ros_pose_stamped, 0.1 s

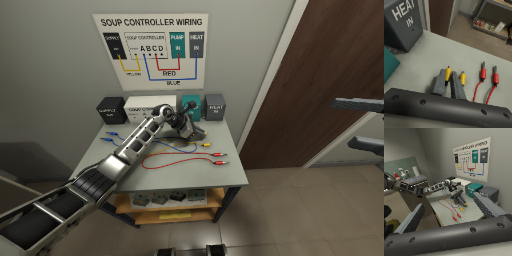R 289 -313 1146, 47 87 -14, 88 -48 3, 110. L 516 -72 881, 12 -73 -68, -99 -16 0, 13. Base. Camera 122 -5 1306, 71 -4 -70, -5 -100 0
right_pose: {position: {x: 0.2886, y: -0.3126, z: 1.1458}, orientation: {x: -0.644, y: -0.394, z: -0.569, w: 0.327}}
right_gripper: {position: 0.1100}
left_pose: {position: {x: 0.5158, y: -0.0720, z: 0.8810}, orientation: {x: 0.697, y: -0.594, z: 0.308, w: 0.259}}
left_gripper: {position: 0.0127}
base: {forward: 0.0000, left: 0.0000, turn_left: 0.000}

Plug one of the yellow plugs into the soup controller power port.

right_pose: {position: {x: 0.2884, y: -0.3124, z: 1.1459}, orientation: {x: -0.644, y: -0.394, z: -0.569, w: 0.327}}
left_pose: {position: {x: 0.5183, y: -0.0605, z: 0.9060}, orientation: {x: 0.735, y: -0.546, z: 0.321, w: 0.241}}
left_gripper: {position: 0.0005}
